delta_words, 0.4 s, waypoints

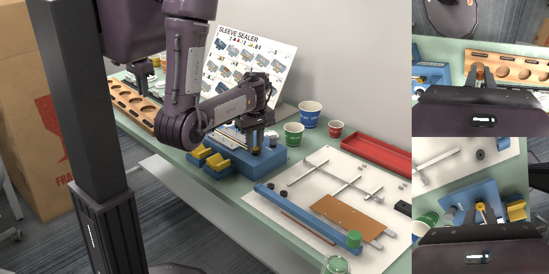R 109 699 1071, 0 100 0, -91 0 -41, 21. L -257 628 1350, 0 100 -1, -64 0 77, 17. Base. Camera 779, -3 52 85, 100 6 0

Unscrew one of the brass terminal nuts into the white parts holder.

R left 2 up 1 near 2 ccw 35 close 21 L right 0 close 17 B500500500
